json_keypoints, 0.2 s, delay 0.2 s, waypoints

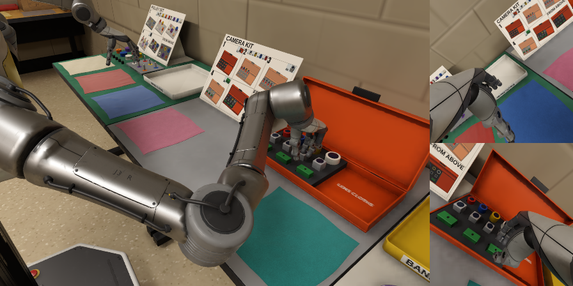R 738 -323 97, 0 -1 -100, 99 10 0, 25, tips 15 29 134, 25 71 135, 6 69 136, -11 46 60. L 494 484 179, 0 0 -100, -100 0 0, 104, tips 9 10 133, 25 -112 135, 6 -113 135, -11 -113 131. Base. Camera 175 -765 585, 44 71 -56, 85 -53 0
{"right": {"points": [737.9, -322.5, 216.6, 715.4, -325.4, 96.6, 760.4, -320.8, 96.5], "thumb": [14.9, 28.6, 134.4], "index": [25.4, 70.7, 135.0], "middle": [6.1, 69.5, 135.8], "ring": [-10.6, 46.5, 60.4]}, "left": {"points": [494.7, 483.4, 299.4, 432.5, 483.6, 179.5, 556.2, 483.4, 179.2], "thumb": [8.8, 9.9, 133.1], "index": [24.9, -112.5, 134.8], "middle": [6.5, -112.6, 135.3], "ring": [-11.4, -113.3, 131.3]}, "base": [0.0, 0.0, 0.000]}

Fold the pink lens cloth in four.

{"right": {"points": [738.1, -323.8, 215.7, 715.4, -326.9, 95.7, 760.9, -322.3, 95.7], "thumb": [14.8, 27.8, 134.3], "index": [25.7, 70.9, 135.1], "middle": [6.1, 69.5, 135.7], "ring": [-10.6, 45.8, 60.8]}, "left": {"points": [494.7, 481.8, 300.1, 432.7, 481.9, 180.1, 556.4, 482.0, 180.1]}, "base": [-11.9, 15.3, 0.000]}
